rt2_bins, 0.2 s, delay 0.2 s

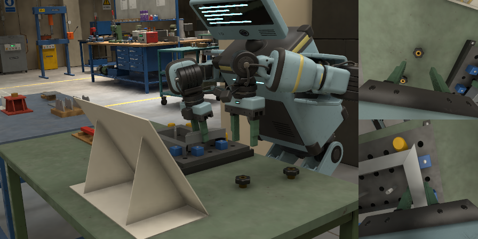R 506 125 86, -18 1 -98, -1 100 1, 30. L 544 375 137, 0 0 -100, 1 -100 0, 62. Base. Camera 1335 1242 465, -54 -81 -22, -83 56 -5

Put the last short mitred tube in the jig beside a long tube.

0 127 129 126 129 130 128 255 128 128 128 128 128 128 112 128 128 128
